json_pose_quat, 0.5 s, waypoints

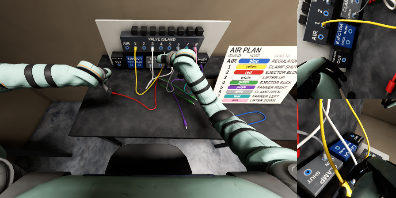R 614 -86 167, 86 -24 -44, 21 97 -13, 3, tips 16 27 90, 15 48 91, 5 38 52. L 480 225 123, 18 39 -90, -95 32 -5, 14, tips 14 -21 91, 14 -58 92, 5 -37 62. Base. Head 0 52. Camera 124 1 519, 52 0 -85, 0 -100 0
{"right": {"position": [0.614, -0.086, 0.167], "rotation": [0.517, 0.055, 0.847, -0.110], "gripper": 0.003, "thumb": [0.016, 0.027, 0.090], "index": [0.015, 0.048, 0.091], "middle": [0.005, 0.038, 0.052]}, "left": {"position": [0.480, 0.225, 0.123], "rotation": [0.191, -0.573, 0.790, 0.108], "gripper": 0.014, "thumb": [0.014, -0.021, 0.091], "index": [0.014, -0.058, 0.092], "middle": [0.005, -0.037, 0.062]}, "base": [0.000, 0.000, 0.000], "head": [0.001, 0.908]}

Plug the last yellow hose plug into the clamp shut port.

{"right": {"position": [0.627, -0.089, 0.117], "rotation": [0.402, 0.035, 0.904, -0.141], "gripper": 0.000, "thumb": [0.017, 0.042, 0.083], "index": [0.018, 0.035, 0.083]}, "left": {"position": [0.474, 0.229, 0.094], "rotation": [0.184, -0.608, 0.764, 0.115], "index": [0.015, -0.058, 0.092]}}
